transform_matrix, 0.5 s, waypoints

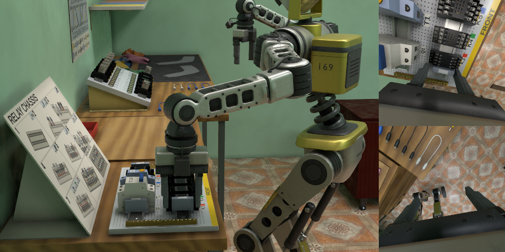R 384 -242 204, 0 0 -100, 0 -100 0, 110. L 17 717 46, 1 0 -100, -79 -61 -1, 59. Base. Camera -575 1545 515, 54 -79 -28, -83 -56 -1
right matrix: 1.000 -0.001 0.000 0.384 -0.001 -1.000 0.000 -0.242 0.000 0.000 -1.000 0.204; gripper: 0.110
left matrix: 0.608 -0.794 0.005 0.017 -0.794 -0.608 0.003 0.717 0.001 -0.006 -1.000 0.046; gripper: 0.059
base: 0.000 0.000 0.000

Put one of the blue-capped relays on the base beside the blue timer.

left matrix: 0.609 -0.793 0.003 0.018 -0.793 -0.609 0.000 0.713 0.002 -0.003 -1.000 0.070; gripper: 0.055
